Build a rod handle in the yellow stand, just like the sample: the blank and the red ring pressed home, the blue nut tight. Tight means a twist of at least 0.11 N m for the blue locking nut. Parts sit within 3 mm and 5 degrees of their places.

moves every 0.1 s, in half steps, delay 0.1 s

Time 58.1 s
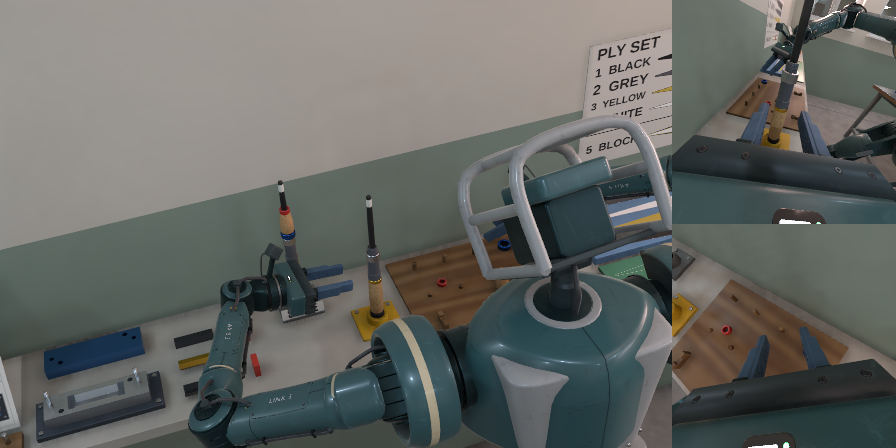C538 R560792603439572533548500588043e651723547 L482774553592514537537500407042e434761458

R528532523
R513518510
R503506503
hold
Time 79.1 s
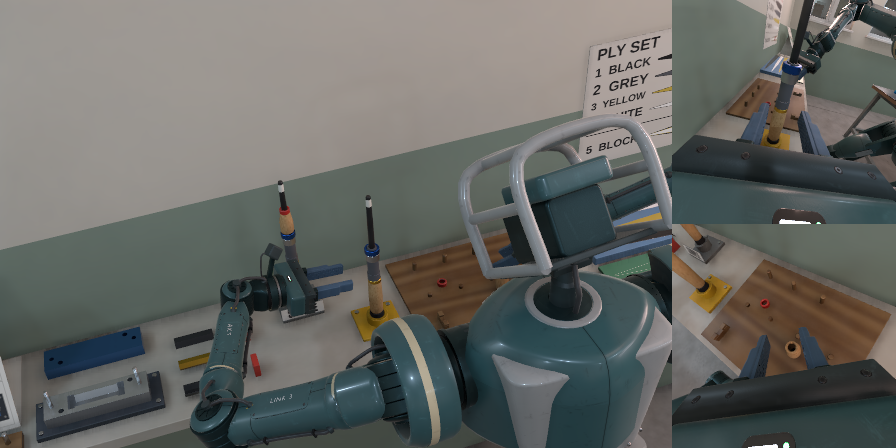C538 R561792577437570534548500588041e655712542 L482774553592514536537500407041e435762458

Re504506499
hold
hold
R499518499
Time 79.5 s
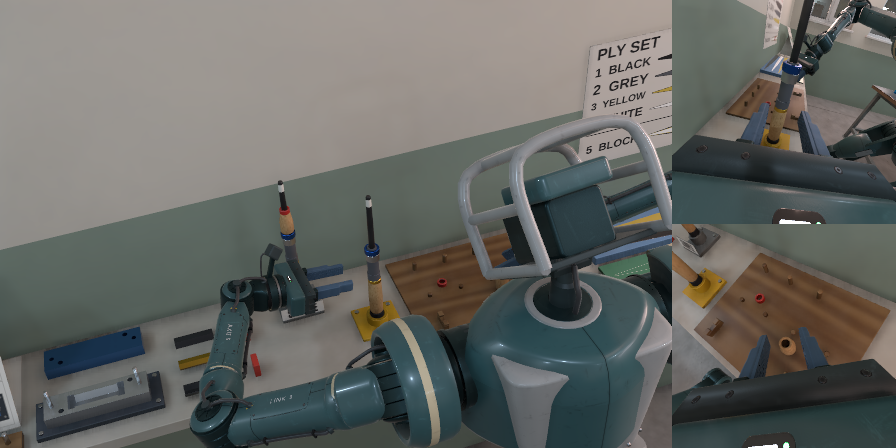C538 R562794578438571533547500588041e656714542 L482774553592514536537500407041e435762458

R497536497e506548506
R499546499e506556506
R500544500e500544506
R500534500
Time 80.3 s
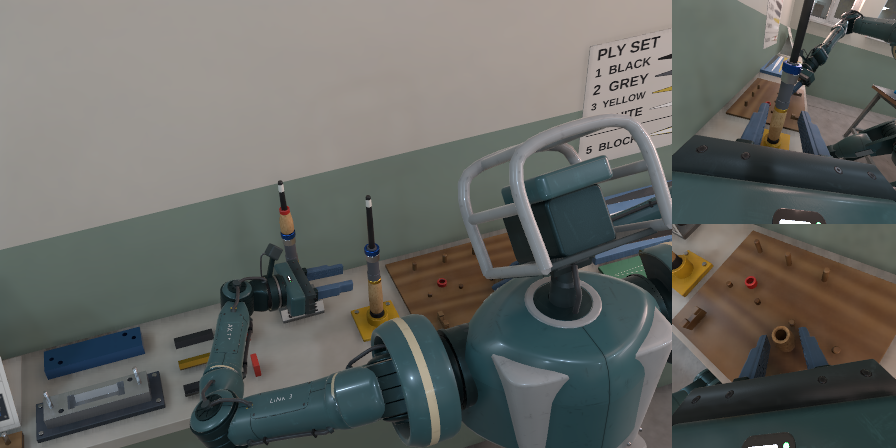C538 R561806578438571533547500588041e657727544 L482774553592514536537500407041e435762458

R500500500500500500479
hold
hold
hold
hold
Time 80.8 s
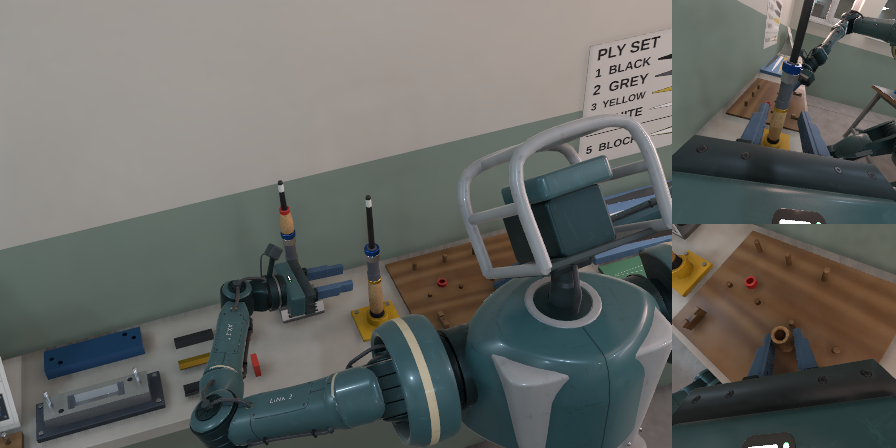C538 R561806578438571533547500588026e657727544 L482774553592514536537500407041e435762458

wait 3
R499474499
R496448493e510476490
R479432476e509476492
R462428459e494472500
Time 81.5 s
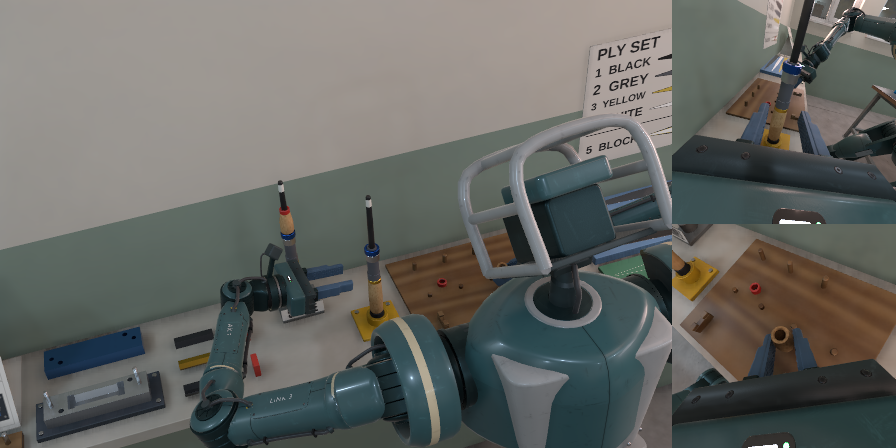C538 R561802577438571534547500588026e658724543 L482774553592514536537500407041e435762458

R451424453e484466507
R447422454e467462512
R441420463e457456517
R438420471e449450517
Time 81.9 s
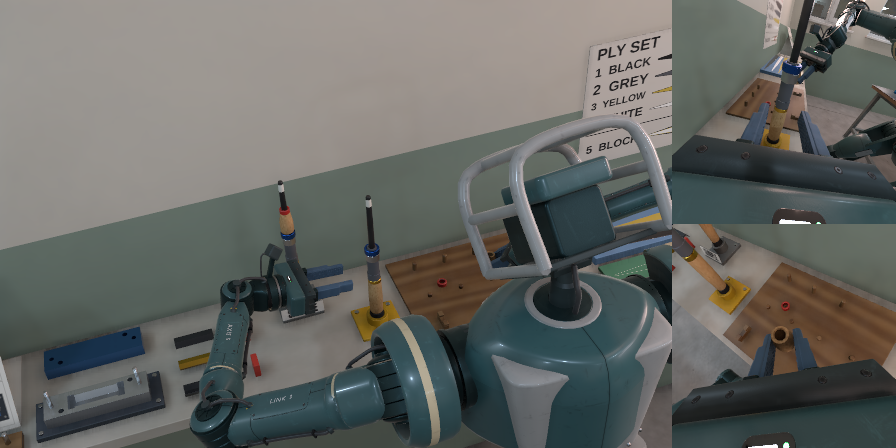C538 R551784567438571534547500588026e655717544 L482774553592514536537500407041e435762458

R435422477e446446514
R434420481e441442508
R434420484e441440502
R434418484
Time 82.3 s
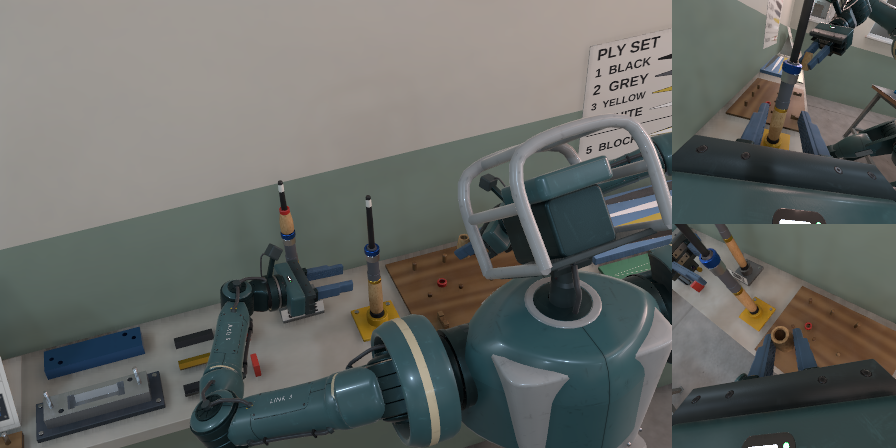C538 R539769562438571533547500588026e643705547 L482774553592514536537500407041e435762458

R435418483
R434418484501500501500
R434420487
R432420491
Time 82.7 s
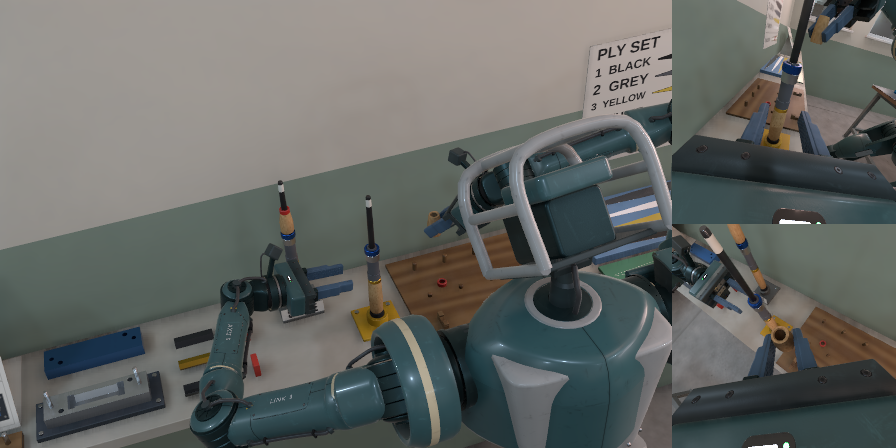C538 R523748557438571533547500588026e630693545 L482774553592514536537500407041e435762458

R431422501
R431424509
R429428516e435478488
R433438518
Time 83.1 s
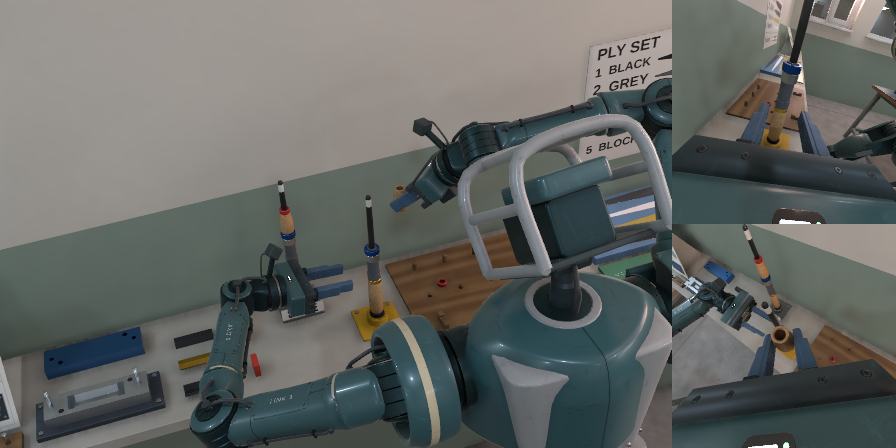C538 R508731557438571533547500588026e616687543 L482774553592514536537500407041e435762458

R446472511
R462508501
R480516500
hold
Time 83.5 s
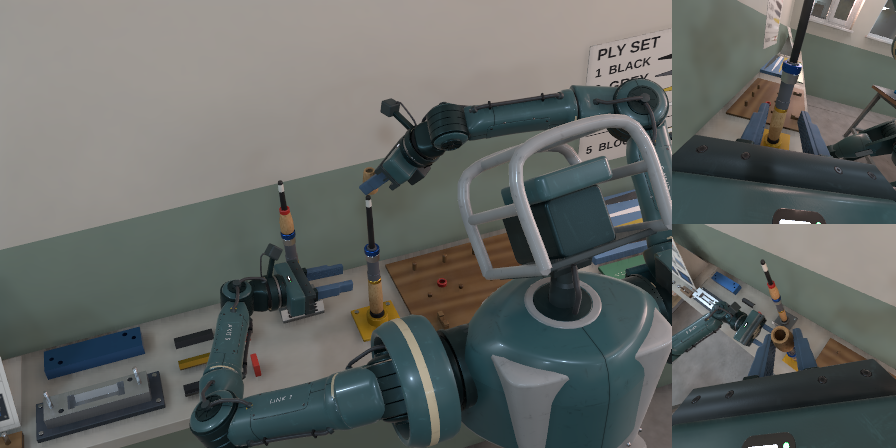C538 R496724559438571533547500588026e605685542 L482774553592514536537500407041e435762458

hold
hold
hold
R499504501
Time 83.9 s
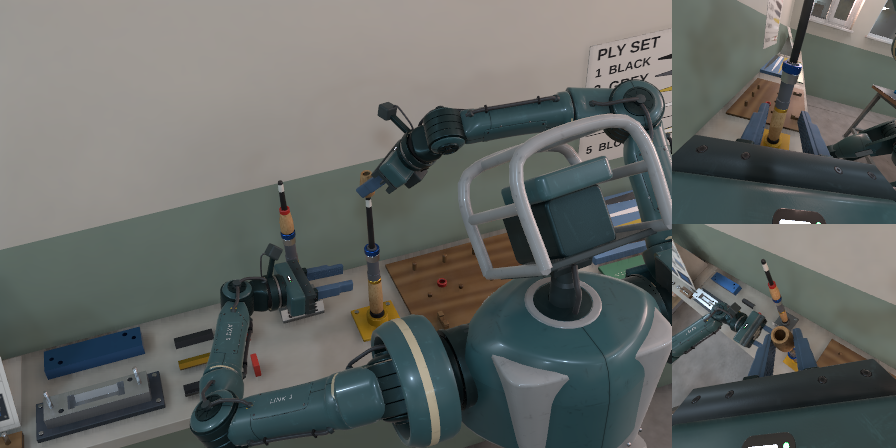C538 R495725559437570533547500588026e604686542 L482774553592514536537500407041e435762458

R499506501
R499512501
R500518500
R500528500
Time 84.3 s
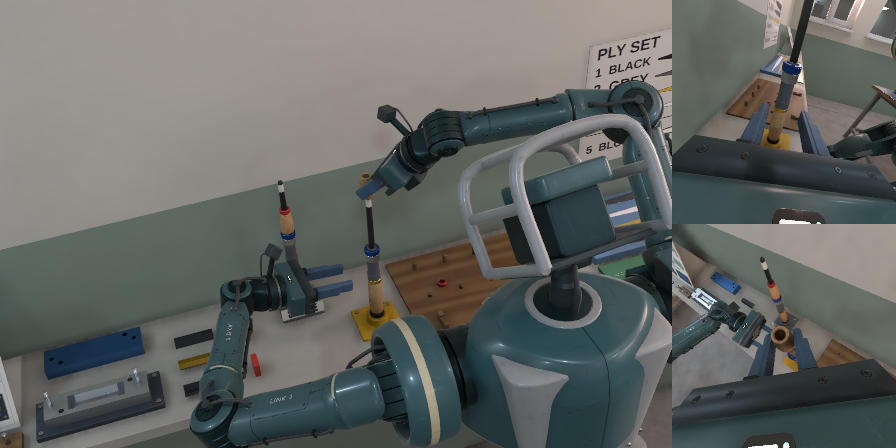C538 R495727559437571533547500588026e604686542 L482774553592514536537500407041e435762458

R501536501
R501552501e497508506
R501564499
R501568499
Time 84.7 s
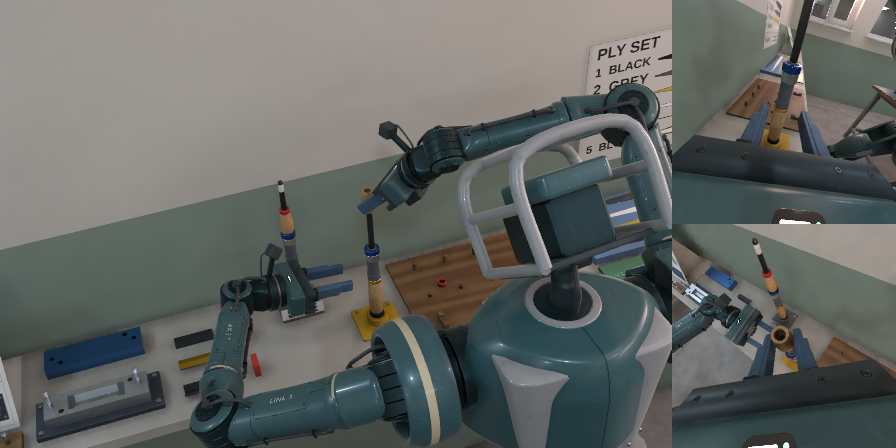C538 R495737559438570534547500588026e603688543 L482774553592514536537500407041e435762458

R500568500
R500566500
R500558500
R501540499e490510504
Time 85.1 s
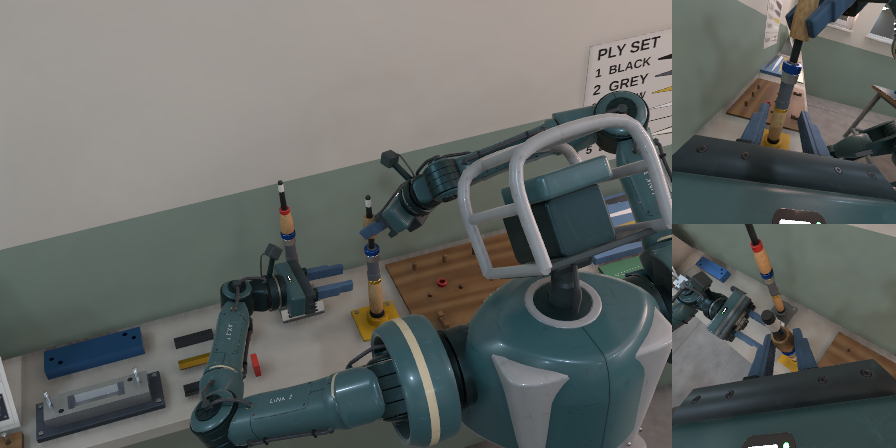C538 R495751559438571534547500588026e602693546 L482774553592514536537500407041e435762458

R501526499
R500516500
R500510500
hold
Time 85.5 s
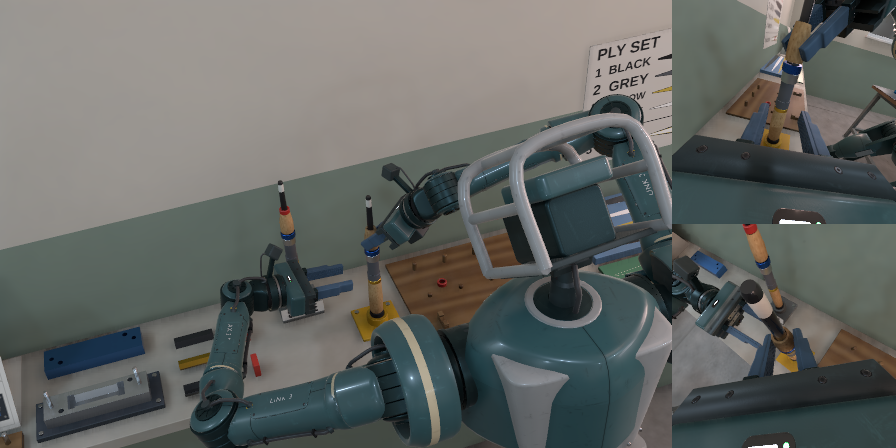C538 R495757559438571534547500588026e600695547 L482774553592514536537500407041e435762458

hold
hold
R500502500499500499515
hold
R499500501
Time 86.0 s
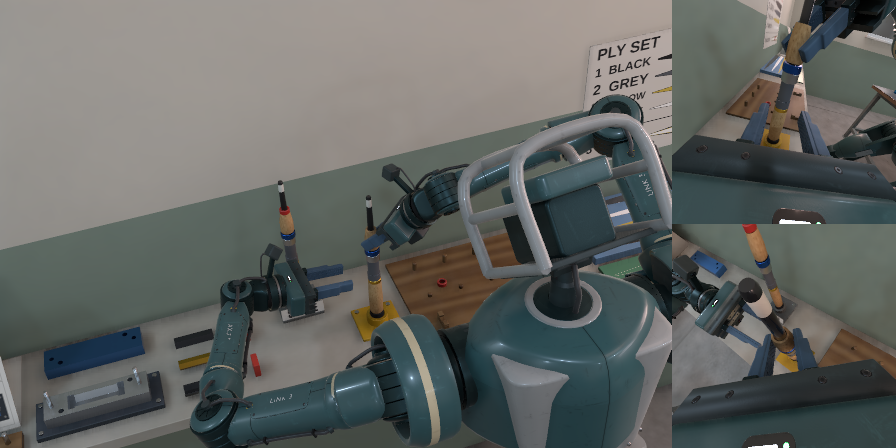C538 R495757559438571533547500588030e600696547 L482774553592514536537500407041e435762458

hold
R513498493
R534494480
R555504482501500501493
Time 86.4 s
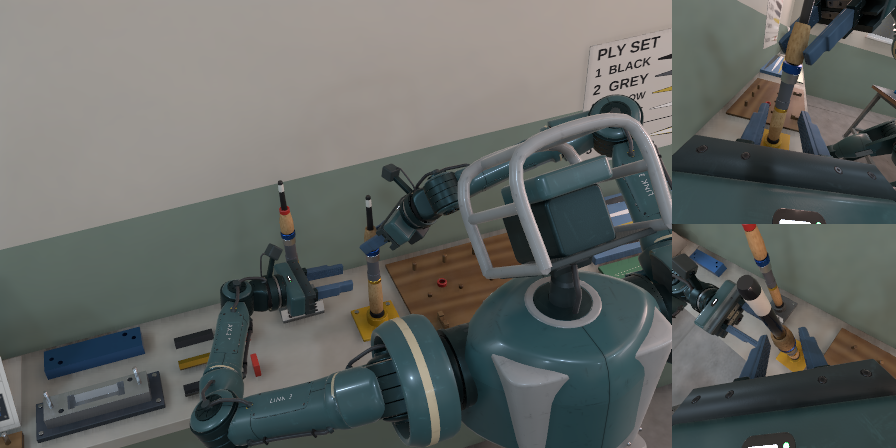C538 R495757559438571533547500588041e601695547 L482774553592514536537500407041e435762458

R565528498
R565552520
R555566539
R548574548
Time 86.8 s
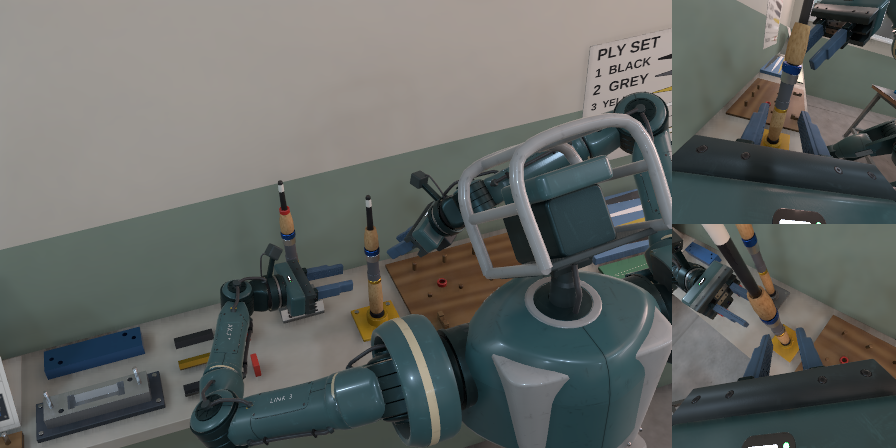C538 R509762558438570534547500588034e612697549 L482774553592514536537500407041e435762458

R545576551
R548576551
R548576551
R546576550
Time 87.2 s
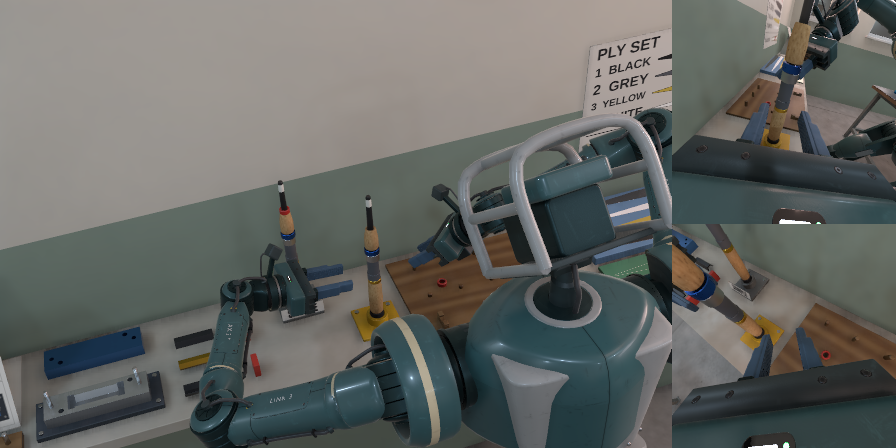C538 R518777568438571534547500588034e621709553 L482774553592514536537500407041e435762458

R545574548
R536562540
R525546528
R515528516
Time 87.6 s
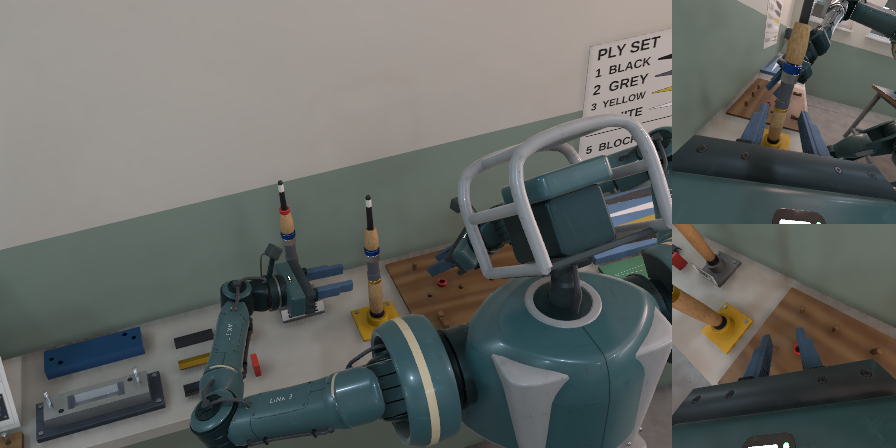C538 R528795580438571534547500588034e627719555 L482774553592514536537500407041e435762458

R508514506
R501502501
hold
hold
hold
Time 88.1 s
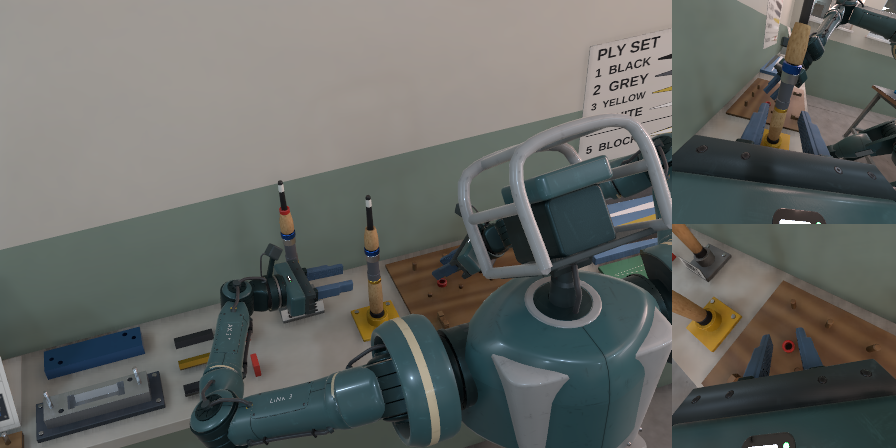C538 R530798582438571534547500588034e628721555 L482774553592514536537500407041e435762458

R499520501
R497540503
R499542501
R500530500
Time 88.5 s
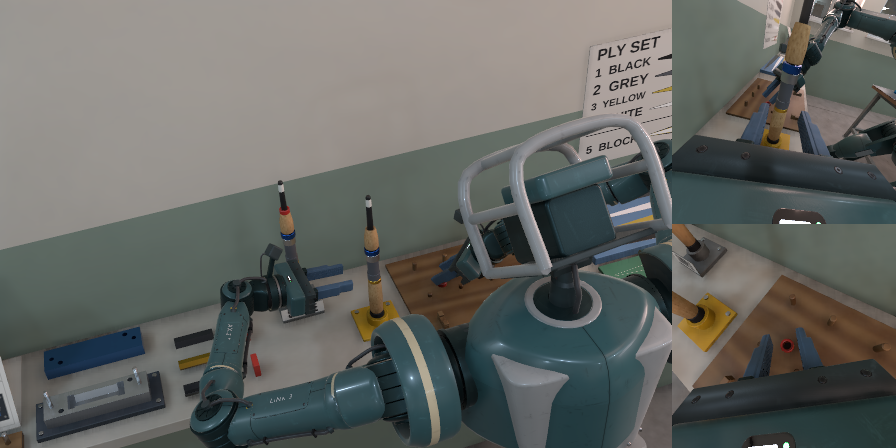C538 R530804582438571534547500588034e627725555 L482774553592514536537500407041e435762458

R500516500
R500506500
hold
hold
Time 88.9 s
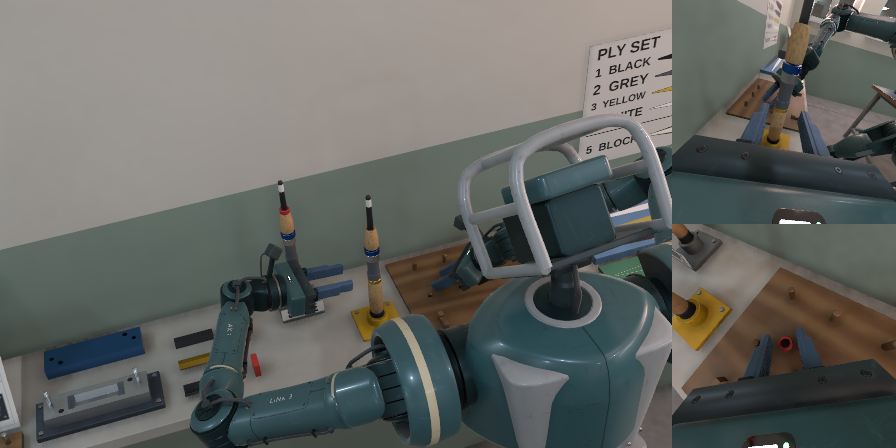C538 R530807582438571534547500588034e627729556 L482774553592514536537500407041e435762458

R500500500500500500476
hold
hold
hold
hold
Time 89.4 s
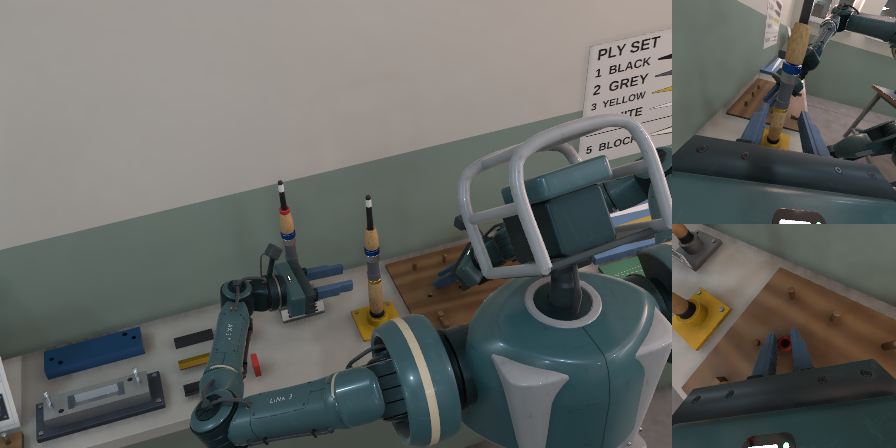C538 R530807582438571534547500588020e627729556 L482774553592514536537500407041e435762458

hold
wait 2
R501476499
R500450492
R496438467
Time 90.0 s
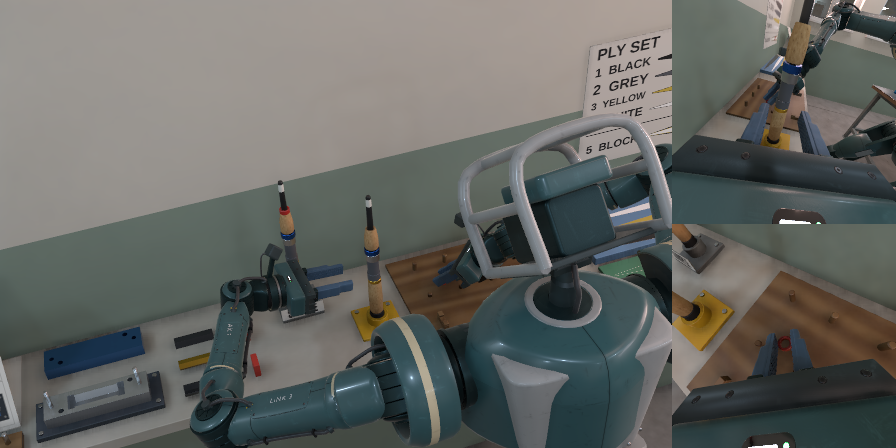C538 R530805582438570534547500588019e628727555 L482774553592514536537500407041e435762458

R493440442
R492438429
R489436426
R482428433
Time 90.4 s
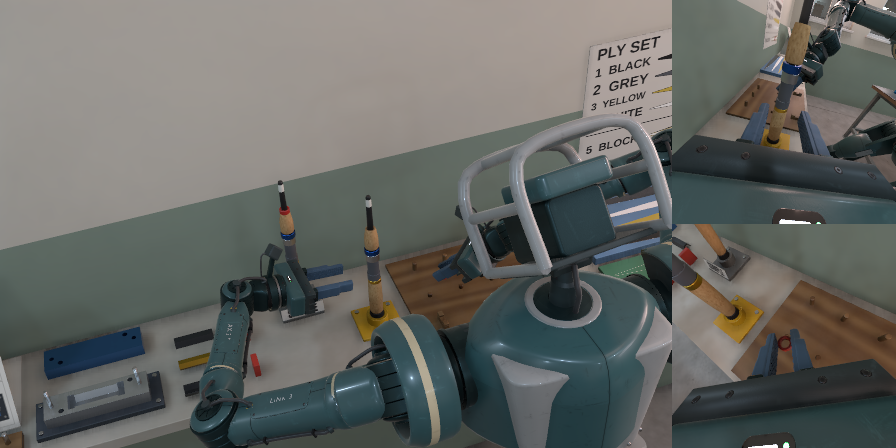C538 R529790569438571534548500588019e630719554 L482774553592513536537500407041e435762458

R476422445
R469416457
R463414469
R461412474
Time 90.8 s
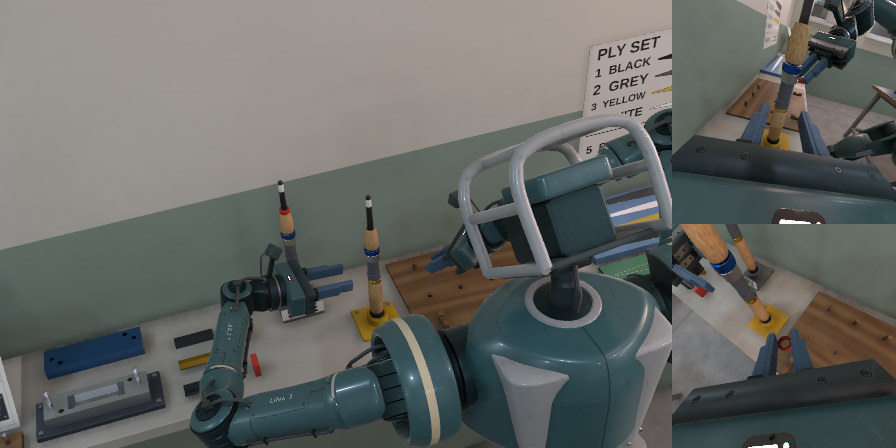C538 R523772558438571534547500588019e627707552 L482774553592513536537500407041e435762458

R461410477
R461410477
R461410477
R459410484
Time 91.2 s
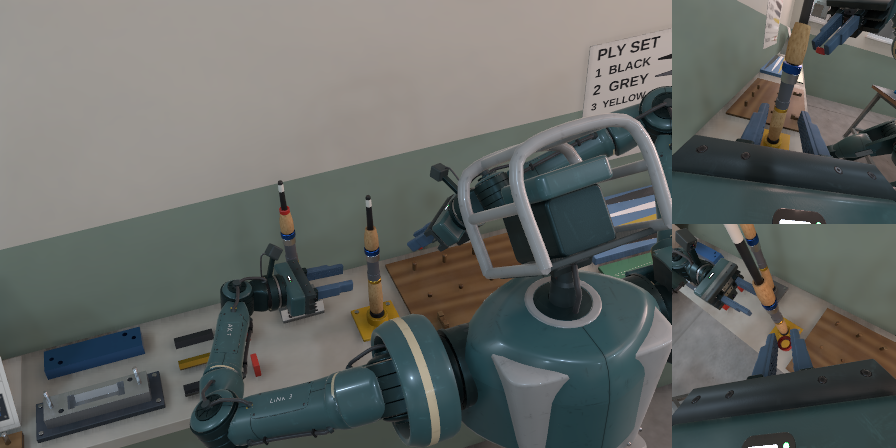C538 R515752552438571534547500588019e620693547 L482774553592513536537500407041e435762458

R456410495
R453416515
R450422532
R450430543
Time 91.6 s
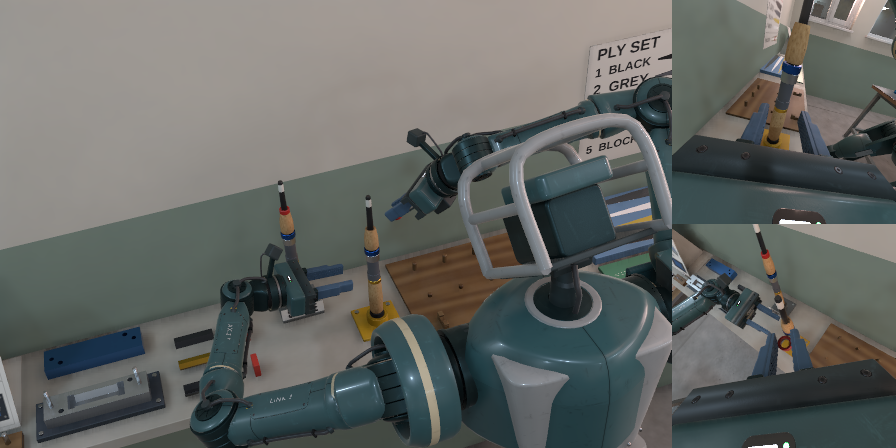C538 R505733553438571533547500588019e614686543 L482774553592514536537500407041e435762458

R452442545
R459478527
R470512504e468500496
R483514497501502501500
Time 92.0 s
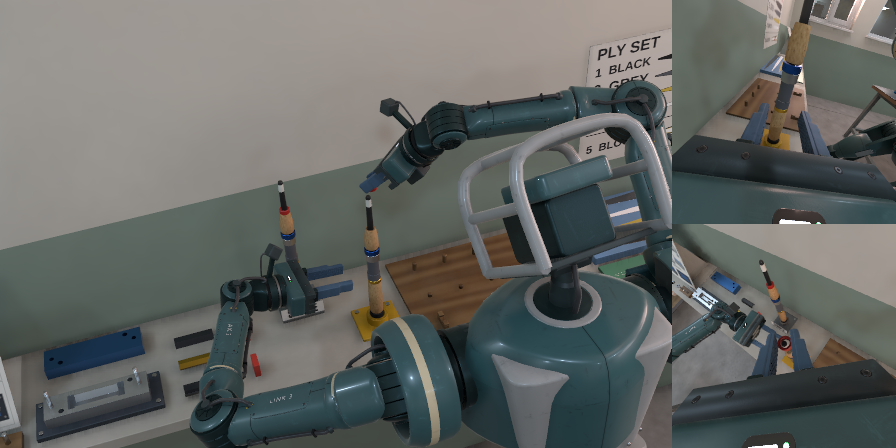C538 R495725559438571533547500588019e605687543 L482774553592514536537500407041e435762458

hold
hold
hold
R501506499
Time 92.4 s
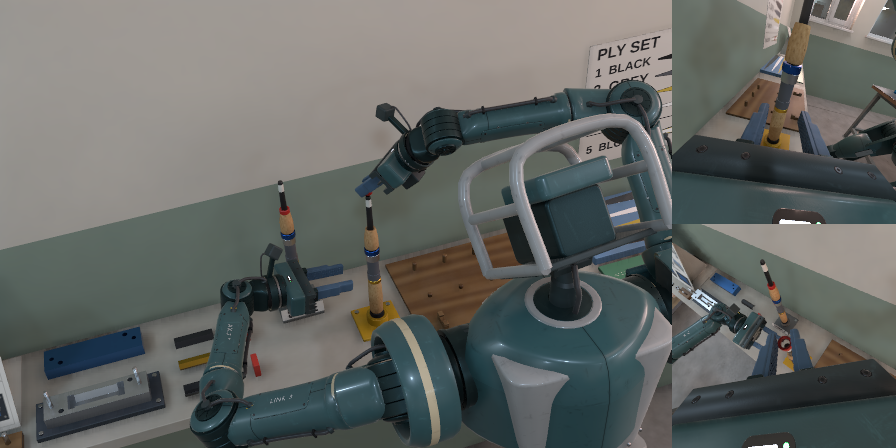C538 R494726559438570534548500588019e603686542 L482774553592514536537500407041e435762458

R501510499
R500516500
R500520500
R500528500
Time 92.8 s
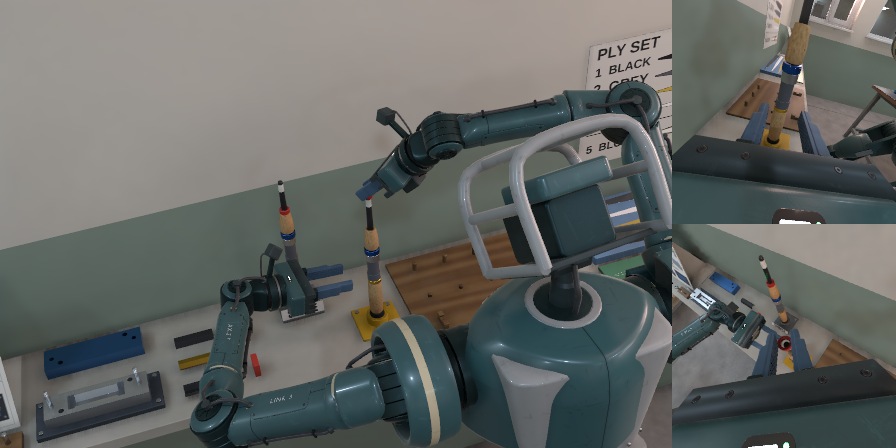C538 R494728559438570534548500588019e603686542 L482774553592514536537500407041e435762458

R501538501
R501560501
R501574499e493518510
R500558497
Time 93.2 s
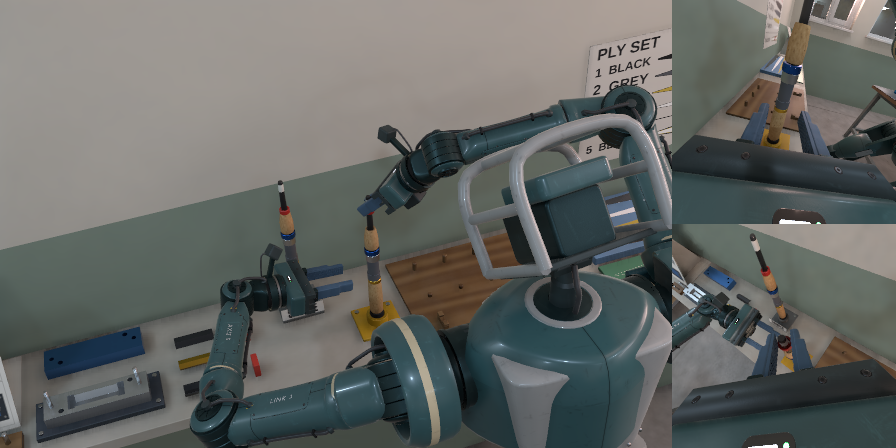C538 R494737559438571534548500588019e603689544 L482774553592514536537500407041e435762458

R500532497
R500518500
R500512500
R500508500
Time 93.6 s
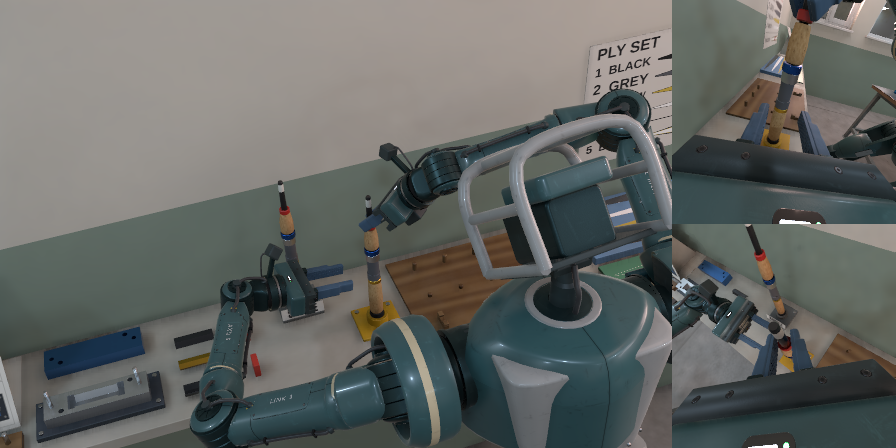C538 R494746559438570534548500588019e602692545 L482774553592514536537500407041e435762458

R500510500
R500514500499500499500
R500516500
R501518501
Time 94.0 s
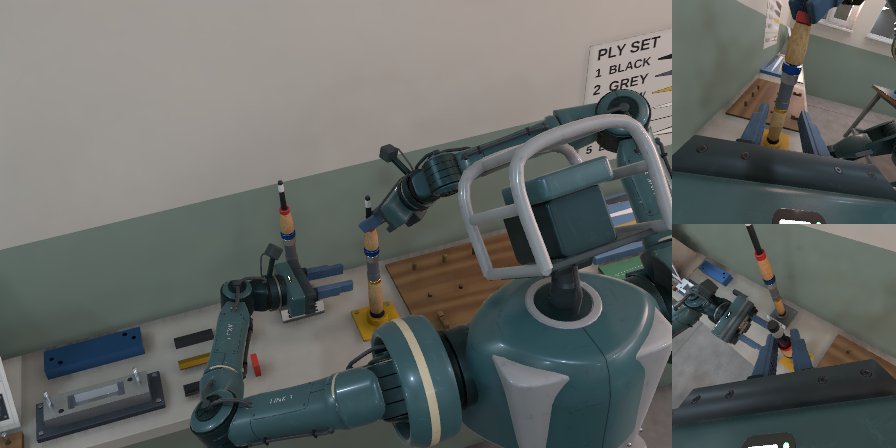C538 R494746559437570534548500588019e601692545 L482774553592514536537500407041e435762458

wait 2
R500518500
R500516500
R500510500
R500504500
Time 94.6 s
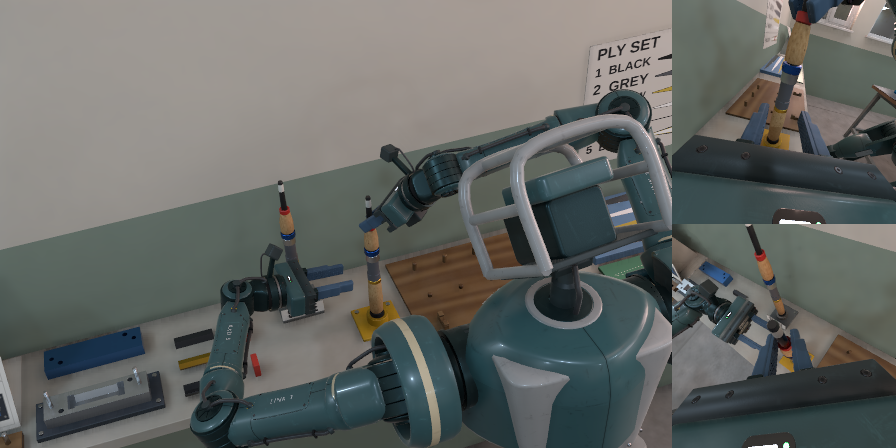C538 R494746559437570534548500588019e602692546 L482774553592514536537500407041e435762458

R500500500
R500498500
R500494500
R500492500
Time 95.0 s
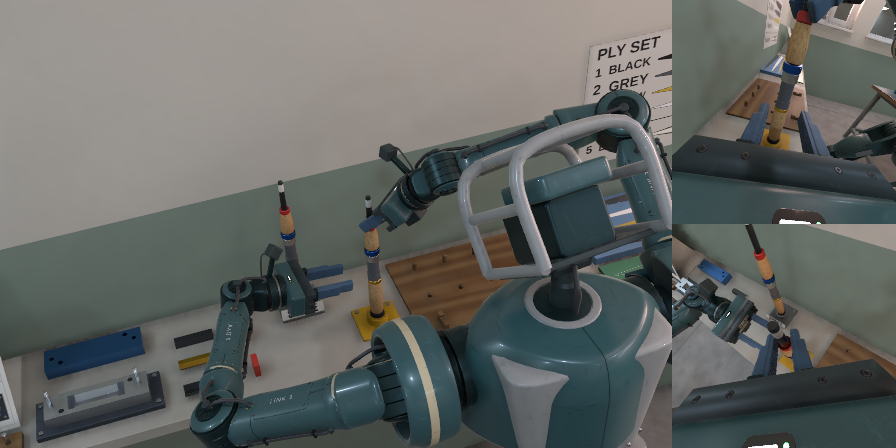C538 R494746559438571534548500588019e602692545 L482774553592514536537500407041e435762458

hold
R500498500
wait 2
R500504500
R500508500
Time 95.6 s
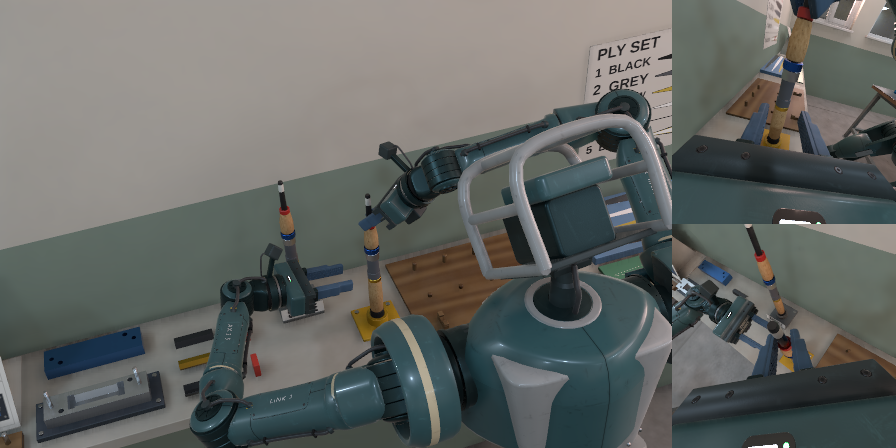C538 R494745559438571534548500588019e602692545 L482774553592514536537500407041e435762458

hold
R501504499
hold
R500502500500500500521
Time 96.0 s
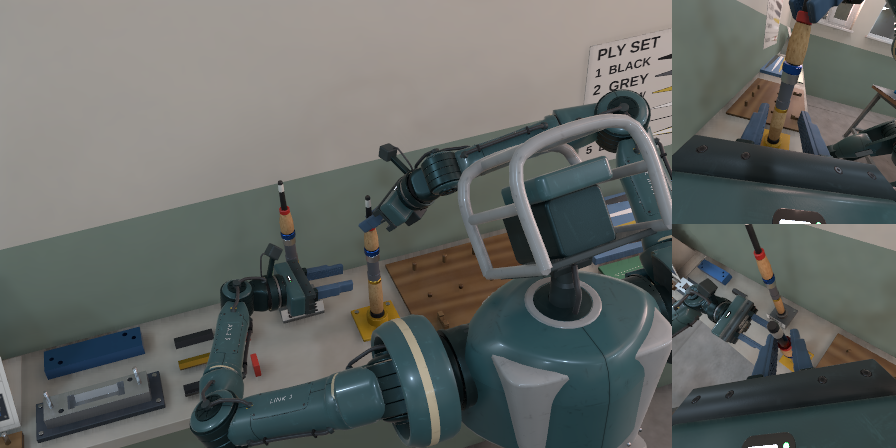C538 R494746559438571534548500588019e602692546 L482774553592514536537500407041e435762458

hold
hold
hold
hold
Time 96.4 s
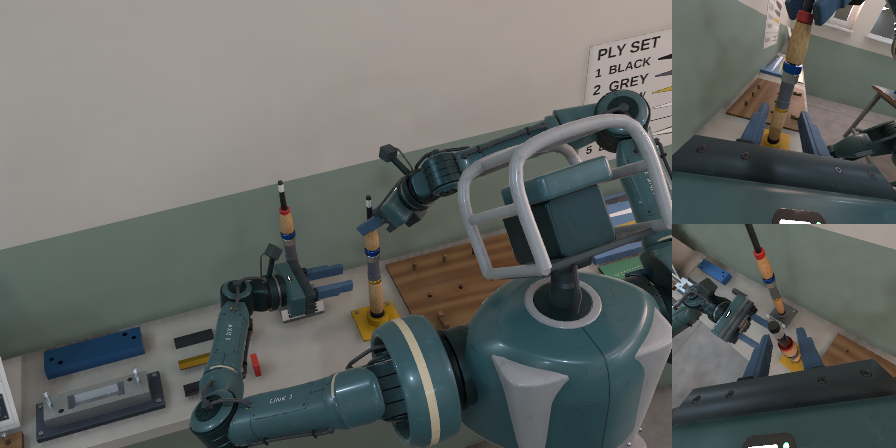C538 R494747559438571534548500588039e602692546 L482774553592514536537500407041e435762458

hold
R504500499 L497500500
R521498487 L483496494
R541494476e538480493 L469492488
R561486465e555474491 L463490486499500501500
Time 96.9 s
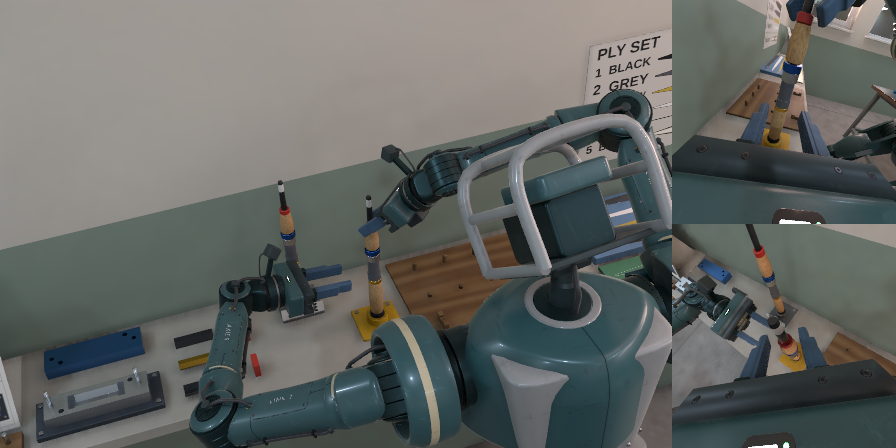C538 R496747558438571534548500588040e603692546 L480774552592513536537500407041e434762457

R574482458e569474488 L462490487
R578480457e574478484 L465490487
R572480460e569482482 L472494488
R558484468 L483496494
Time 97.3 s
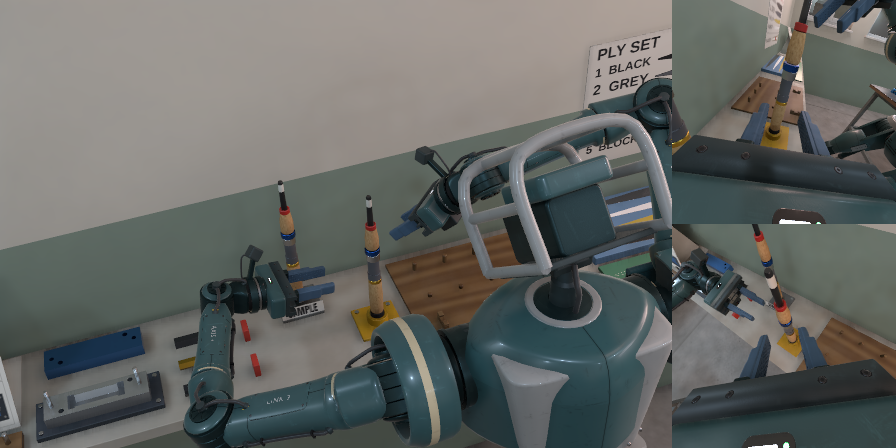C538 R511743550437570534548500588040e617686543 L473771549592514536537500407041e433759455

R538490479
R518496490 L499500501
R506498497
hold
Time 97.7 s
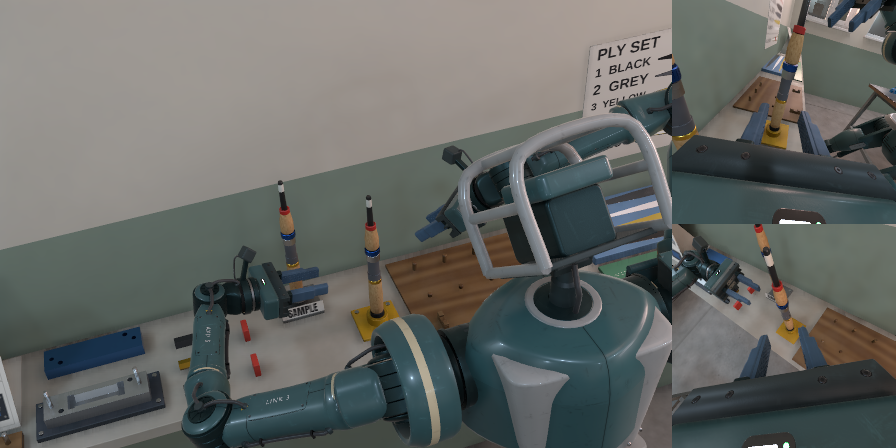C538 R521741545438570534548500588040e626685541 L470771548592514536537500407041e433758454

R500500500
hold
hold
hold
